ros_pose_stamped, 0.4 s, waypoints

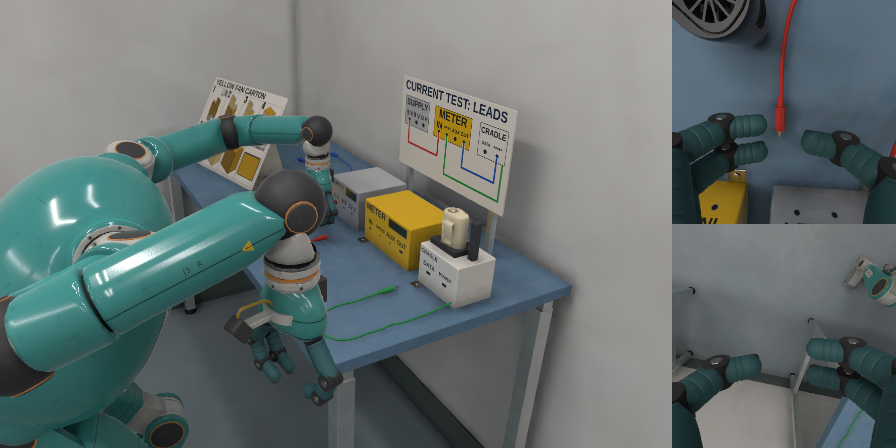R 268 -534 203, 0 0 -100, -43 90 0, 33, tips 0 -26 130, 12 24 131, -12 24 131. L 526 188 53, 0 1 -100, -19 98 1, 24, tips 0 21 129, 12 -20 130, -12 -20 130. Base. Camera 137 -1042 668, 30 85 -43, 94 -33 1
right_pose: {position: {x: 0.2677, y: -0.5338, z: 0.2033}, orientation: {x: 0.223, y: -0.975, z: -0.001, w: 0.002}}
right_gripper: {position: 0.0326}
right_thumb: {thumb_x: 0.0000, thumb_y: -0.0255, thumb_z: 0.1296}
right_index: {index_x: 0.0115, index_y: 0.0242, index_z: 0.1307}
right_middle: {middle_x: -0.0115, middle_y: 0.0242, middle_z: 0.1307}
left_pose: {position: {x: 0.5258, y: 0.1884, z: 0.0534}, orientation: {x: -0.096, y: 0.995, z: 0.003, w: 0.001}}
left_gripper: {position: 0.0242}
left_thumb: {thumb_x: 0.0000, thumb_y: 0.0213, thumb_z: 0.1290}
left_index: {index_x: 0.0115, index_y: -0.0204, index_z: 0.1305}
left_middle: {middle_x: -0.0115, middle_y: -0.0197, middle_z: 0.1304}
base: {forward: 0.0000, left: 0.0000, turn_left: 0.000}

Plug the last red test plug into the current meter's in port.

right_pose: {position: {x: 0.2676, y: -0.5336, z: 0.2031}, orientation: {x: 0.223, y: -0.975, z: -0.001, w: 0.002}}
right_gripper: {position: 0.0330}
right_thumb: {thumb_x: 0.0000, thumb_y: -0.0259, thumb_z: 0.1299}
right_index: {index_x: 0.0115, index_y: 0.0249, index_z: 0.1303}
right_middle: {middle_x: -0.0115, middle_y: 0.0249, middle_z: 0.1303}
left_pose: {position: {x: 0.5238, y: 0.1805, z: 0.0454}, orientation: {x: -0.097, y: 0.995, z: 0.001, w: 0.001}}
left_thumb: {thumb_x: 0.0000, thumb_y: 0.0212, thumb_z: 0.1291}
left_index: {index_x: 0.0115, index_y: -0.0201, index_z: 0.1304}
left_middle: {middle_x: -0.0115, middle_y: -0.0195, middle_z: 0.1304}
